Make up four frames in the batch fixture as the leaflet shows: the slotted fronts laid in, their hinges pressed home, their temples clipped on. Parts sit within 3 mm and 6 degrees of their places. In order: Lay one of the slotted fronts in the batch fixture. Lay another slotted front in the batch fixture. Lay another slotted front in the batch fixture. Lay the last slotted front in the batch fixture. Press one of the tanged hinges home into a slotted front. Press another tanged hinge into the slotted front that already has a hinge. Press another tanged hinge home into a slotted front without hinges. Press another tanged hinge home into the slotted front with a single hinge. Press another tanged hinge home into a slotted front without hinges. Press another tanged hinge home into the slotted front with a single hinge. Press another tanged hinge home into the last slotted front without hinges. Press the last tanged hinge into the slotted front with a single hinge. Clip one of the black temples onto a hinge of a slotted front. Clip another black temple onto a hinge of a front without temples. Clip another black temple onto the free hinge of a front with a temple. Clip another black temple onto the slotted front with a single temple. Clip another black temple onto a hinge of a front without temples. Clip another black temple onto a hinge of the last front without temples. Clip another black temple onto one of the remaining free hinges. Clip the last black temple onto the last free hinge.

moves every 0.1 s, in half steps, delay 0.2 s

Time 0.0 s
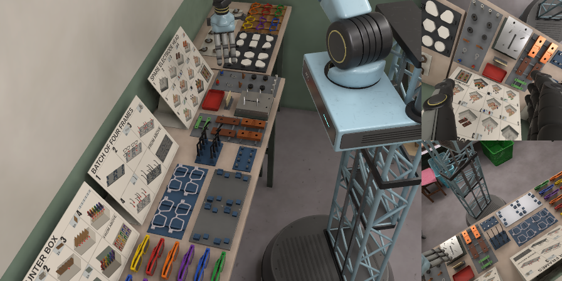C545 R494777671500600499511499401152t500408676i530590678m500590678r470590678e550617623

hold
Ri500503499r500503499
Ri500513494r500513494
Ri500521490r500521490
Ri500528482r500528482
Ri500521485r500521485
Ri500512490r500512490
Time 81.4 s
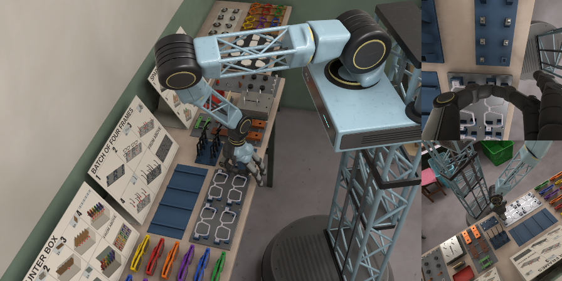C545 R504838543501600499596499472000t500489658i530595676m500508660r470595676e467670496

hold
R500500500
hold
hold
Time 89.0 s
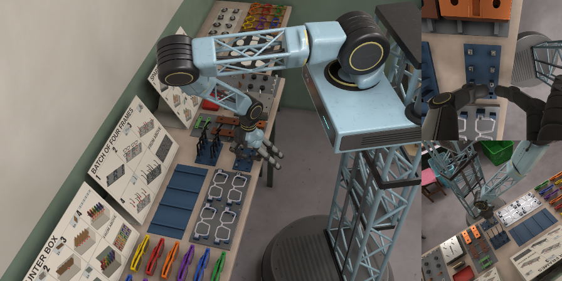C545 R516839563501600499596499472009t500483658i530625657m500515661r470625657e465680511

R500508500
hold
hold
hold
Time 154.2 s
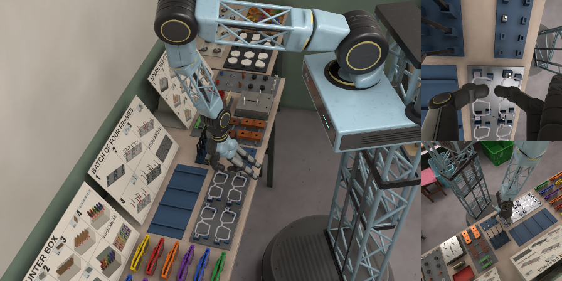C545 R493832545510599497596490472009t500483658i530622659m500515660r470624657e467652523

R541502584e499522551
R537502579
R531502572
R525512553
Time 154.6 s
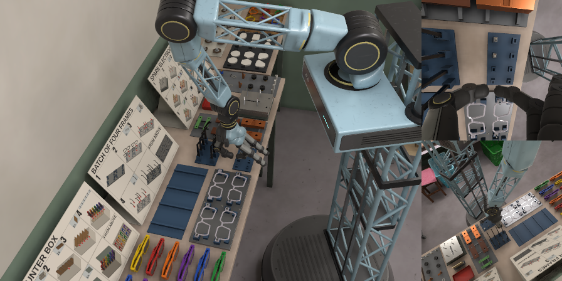C545 R502833562510599497595489472009t500483658i530622659m500515660r470624657e467657533

R516520531
R508526515
R501526504
R498518501
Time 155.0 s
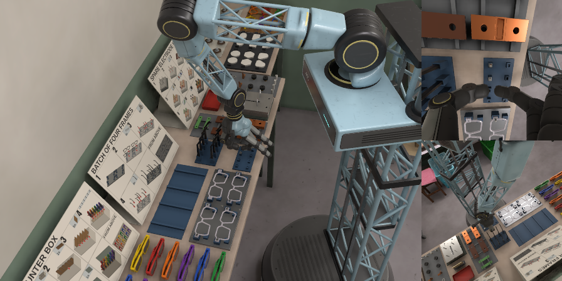C545 R507835573510599497595489472009t500483658i530622659m500515660r470624657e467661541

R497508500
hold
hold
hold
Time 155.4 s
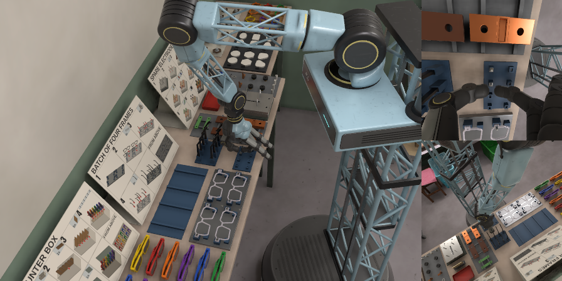C545 R507839574510599497595489472009t500483658i530622659m500515660r470624657e467665541

hold
hold
hold
hold
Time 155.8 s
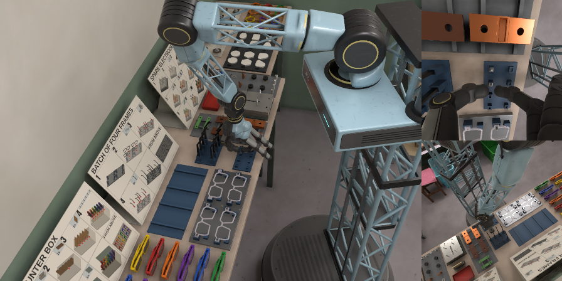C545 R507839574510599497595489472009t500483658i530622659m500515660r470624657e467665541

hold
R501502502
R501504502
R500508503
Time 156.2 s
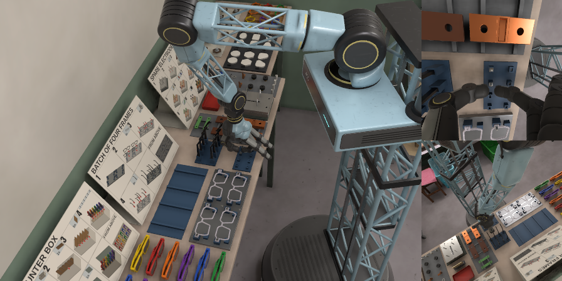C545 R507839574510599497595489472009t500483658i530622659m500515660r470624657e467665540

R500508503
R500508500
hold
R499502498
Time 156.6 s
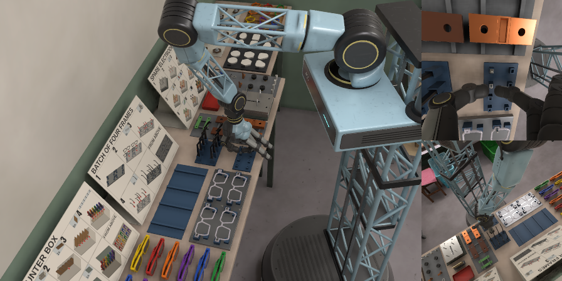C545 R507840575511599497595489472009t500483658i530622659m500515660r470624657e466667541

hold
hold
hold
Rt500504500i500502498m500497500
Rt500505500m500495500
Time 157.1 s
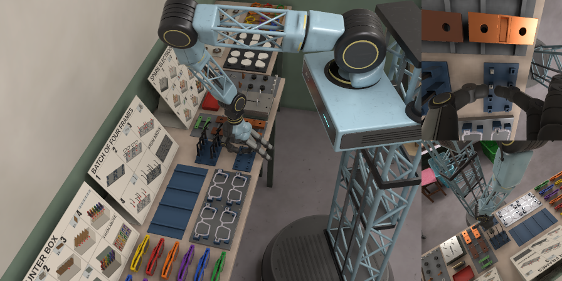C545 R507841574510599497595489472009t500483658i530622659m500515660r470624657e466667541

Rt500505500
Rt500505500m500495500
Rt500504500m500495500
Rt500500499m500499499
Rt500502498i500501499m500496498r500496503
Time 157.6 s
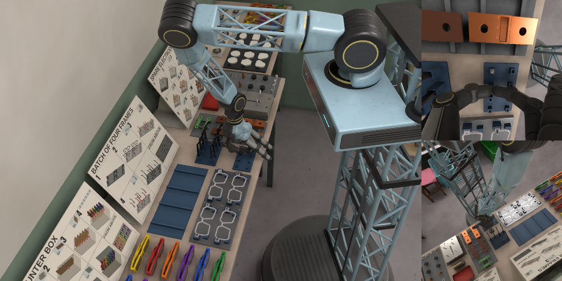C545 R507841574510599497595489472000t500488658i530621660m500510660r470624657e466667541

Rt500503498i500496503m500495497r500493506
Rt500503498i500492506r500492506
Ri500492506r500492506
Ri500495504r500492506
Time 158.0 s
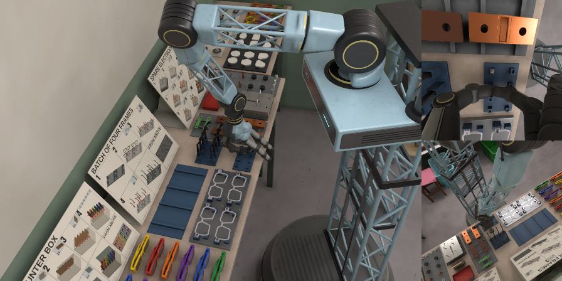C545 R507841574510599497595489472000t500489658i530619662m500508660r470621659e466667541

Ri500499501r500492505
Rr500492505
Ri500499500r500492505
Rr500492505
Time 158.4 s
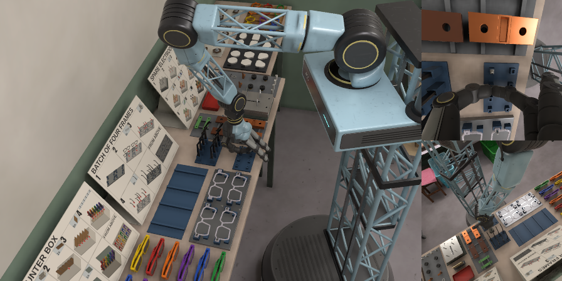C545 R507841574510599497595489472000t500489658i530609670m500508660r470612667e466667541

Rr500493504
R501492502r500492504
R501482502i500505497r500492504
R502470499
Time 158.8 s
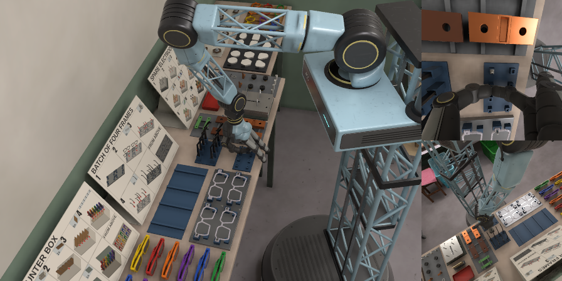C545 R507841574510599497595489472000t500489658i530603673m500508660r470603672e466667541

R499464493
R489468475
R477476456
R469486437
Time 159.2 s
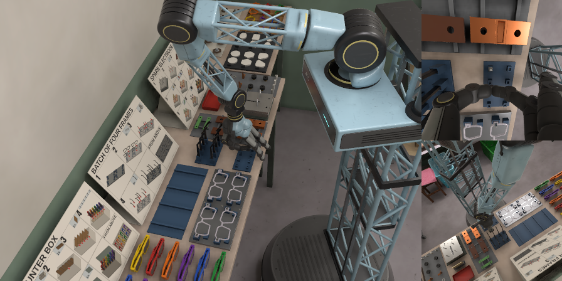C545 R508836574510599497595489472000t500489658i530607671m500508660r470595676e467662540

R461492428
R456496416e502474456
R451496410
R448496404
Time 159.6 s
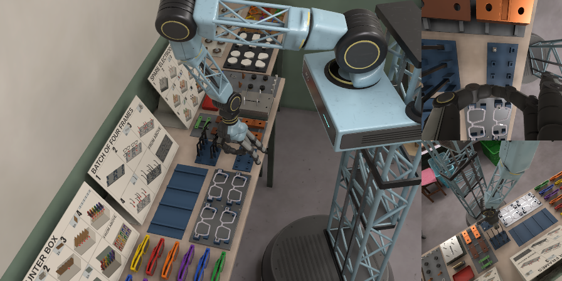C545 R502832563510599497595489472000t500489658i530608670m500508660r470595676e467656532

R448496402
R447500400
R451504405
R454502410498500501500
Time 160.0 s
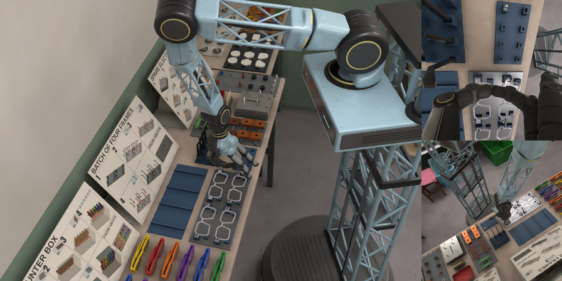C545 R492832545510599497595489472000t500489658i530608670m500508660r470595676e467651522

R457498418
R462498429
R469502440
R477510456
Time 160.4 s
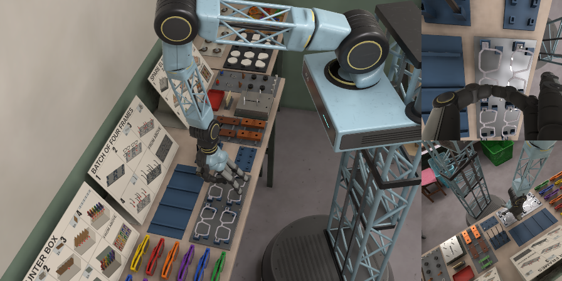C545 R482832526510599497595489472000t500489658i530608670m500508660r470595676e468648517

R484516469
R490522485
R495520494
R497514500
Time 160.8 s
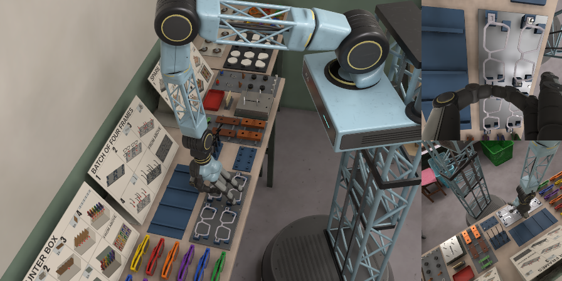C545 R477834517510599497595489472000t500489658i530608670m500508660r470595676e468649516

hold
hold
hold
hold
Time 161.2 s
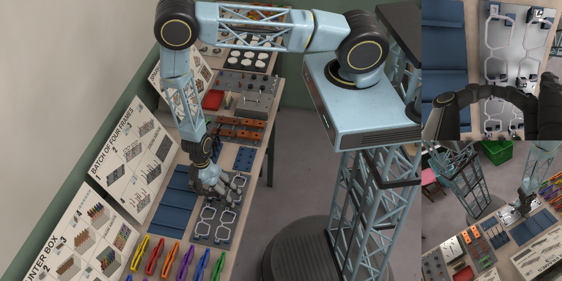C545 R476836516510599497595489472000t500489658i530608670m500508660r470595676e467652516

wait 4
R501500502
R500500503
R500502506
hold
R500502503
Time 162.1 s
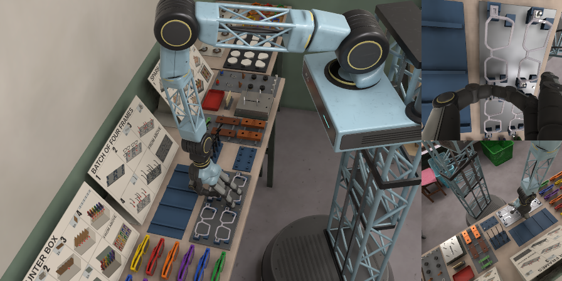C545 R476836516510599497595490472000t500489658i530608670m500508660r470595676e467652516

R500504500
hold
R500504500
R498502501
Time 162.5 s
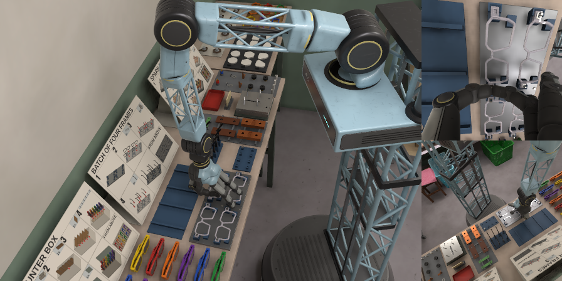C545 R476837517510599497595489472000t500489658i530608670m500508660r470595676e467652516

R501504502
hold
R500504500
R498506501
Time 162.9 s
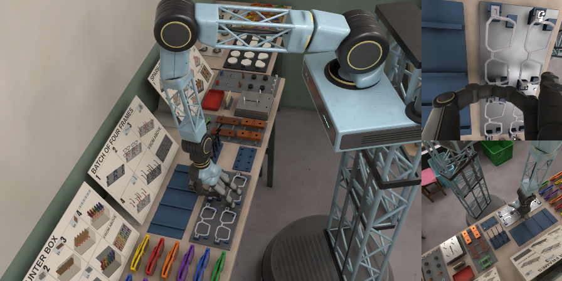C545 R476838517510599497595490472000t500489658i530608670m500508660r470595676e467653516

R500500500
hold
R500498500
hold
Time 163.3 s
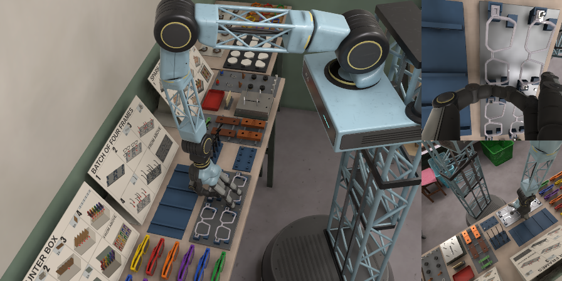C545 R476838517510599497595490472000t500489658i530608670m500508660r470595676e467653516

hold
hold
hold
hold
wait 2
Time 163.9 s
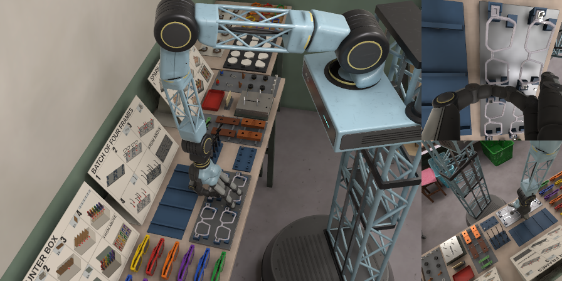C545 R476838517510599497595490472000t500489658i530608670m500508660r470595676e467653516

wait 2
R501500502500498500500
R500502500500496500500
R500502500500494500500
R500502500500494500500
R500502500
hold
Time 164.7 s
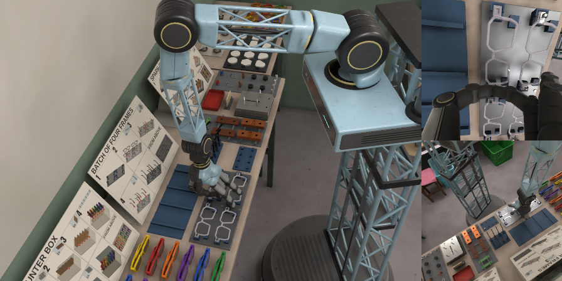C545 R476838517510599497596490475000t500489658i530608670m500508660r470595676e467653516

R500504500
R500506500
hold
hold
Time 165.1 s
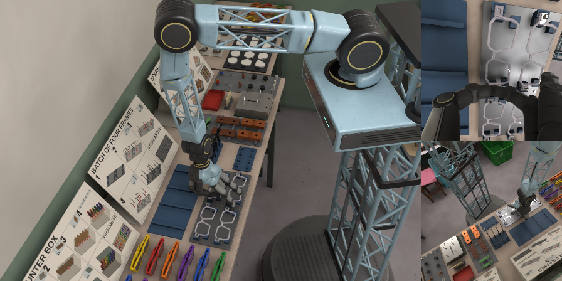C545 R476838517510599497597490476000t500489657i530608670m500509660r470595676e467653515

hold
R500506500
hold
R500500500
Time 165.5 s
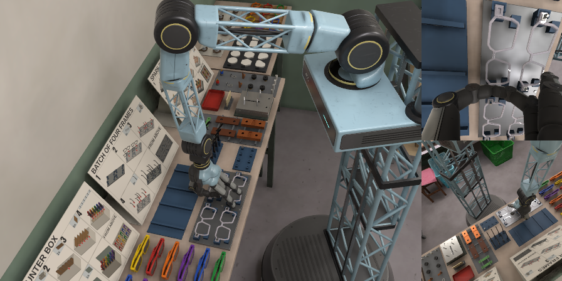C545 R476839517510599497596490476000t500489657i530608670m500508659r470595676e467654515

hold
hold
hold
hold
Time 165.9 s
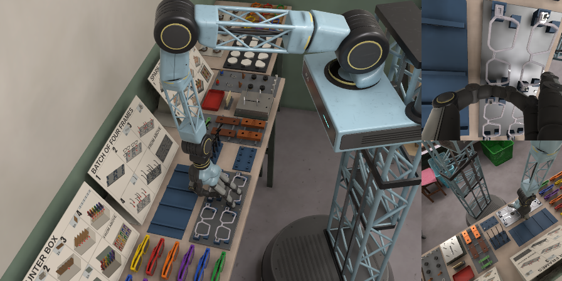C545 R476838517510599497596490476000t500489657i530608670m500508659r470595676e467654515

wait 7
Rt500504498m500492495r500501500
R500504500t500505498m500491495
Rr500499500
R500506500
hold
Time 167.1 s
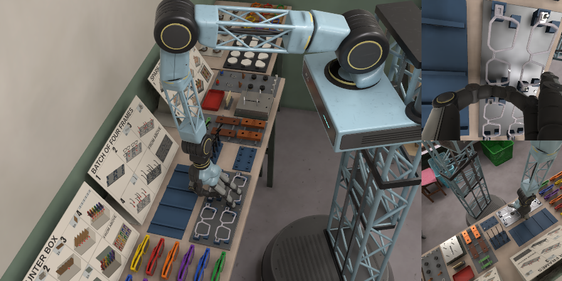C545 R476839517510599497596490476000t500489657i530608670m500508659r470596676e467654515

R502506499
R500508497
hold
R500510497
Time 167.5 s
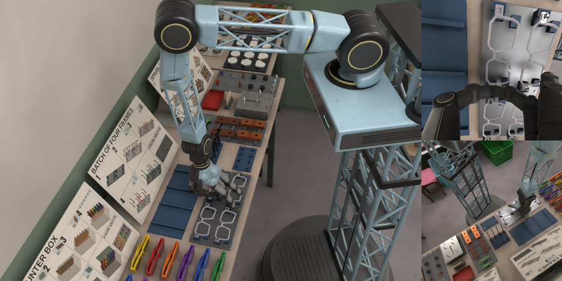C545 R476839517510599497596490476000t500489657i530608670m500508659r470594676e467654515

R500500500
hold
hold
hold
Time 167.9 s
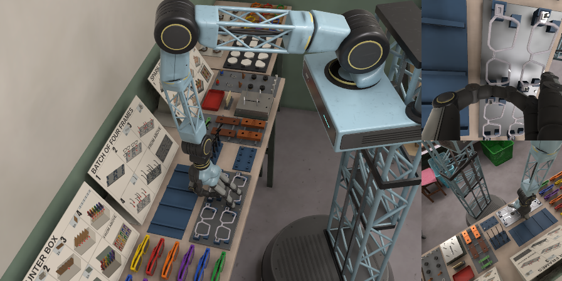C545 R476838517510599497596490476000t500489657i530608670m500508659r470594676e467654515

hold
hold
R502502499
hold
hold
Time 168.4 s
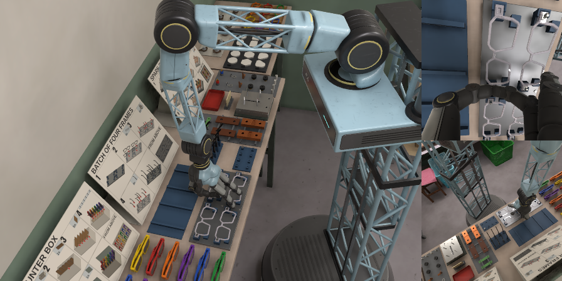C545 R476838517510599497596490476000t500489657i530608670m500508660r470594676e467654515

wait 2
Rt500503499m500494497
R500500500t500501500m500498499
Rt500499500m500501500
hold
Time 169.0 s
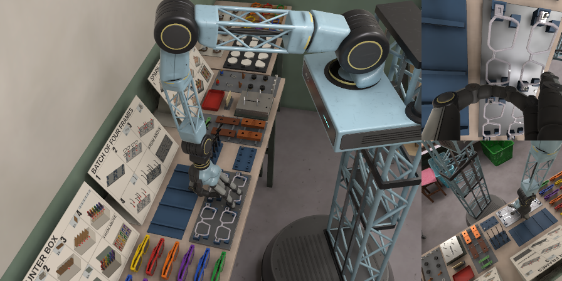C545 R476838517510599497596490476000t500489657i530608670m500508660r470594676e467654515

Rt500498500m500502500
Rt500498500
Rt500495500i500501499m500505500r500502499
Rt500493500i500508495m500505500r500513493
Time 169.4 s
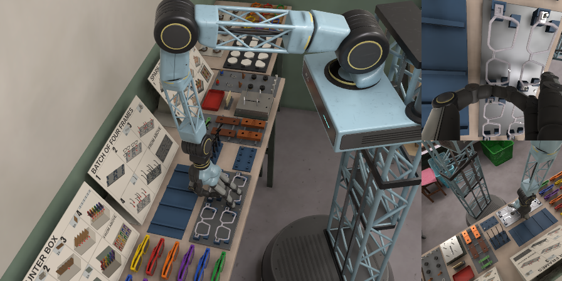C545 R476838517510599497596490476000t500488657i530608670m500510660r470594676e467654515

Ri500511492m500505500r500517491
Rt500497501i500510492r500522487
Ri500506495
Ri500505496r500511492
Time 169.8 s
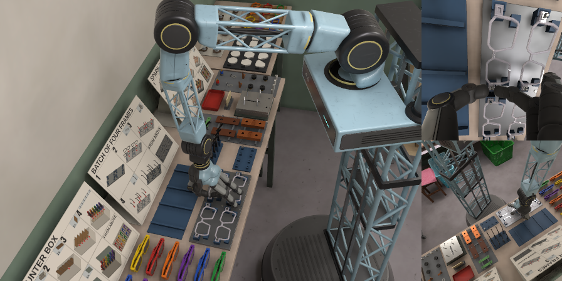C545 R476838517510599497596490476009t500482657i530613667m500515660r470607670e467654515

R500502500i500507494r500508493
Rr500506495
Rr500505496
Ri500505496
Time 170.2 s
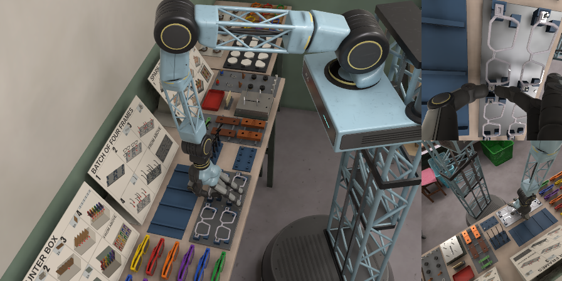C545 R476839517510599497596490476010t500482658i530617664m500515660r470621660e467654515

hold
hold
Ri500505496
Ri500504496
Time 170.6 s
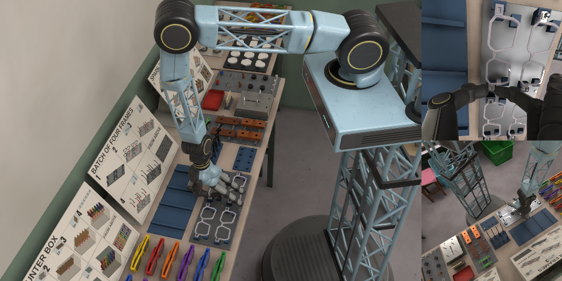C545 R476839517510599497596490476010t500482658i530620661m500515660r470625656e467654515

hold
Ri500504497
R500498500i500505496
R499498498i500504496
R500496497i500501499
R500496497
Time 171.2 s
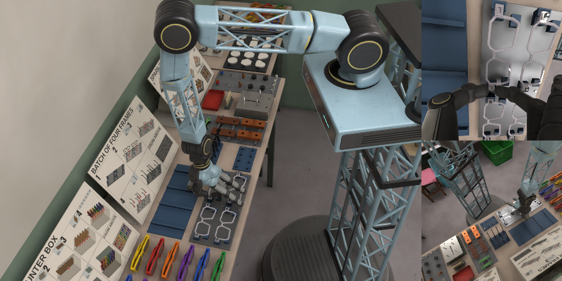C545 R476839517510599497596490476010t500482658i530625657m500515660r470625656e467654515

R502494499i500503497
R500494500i500503497
hold
hold
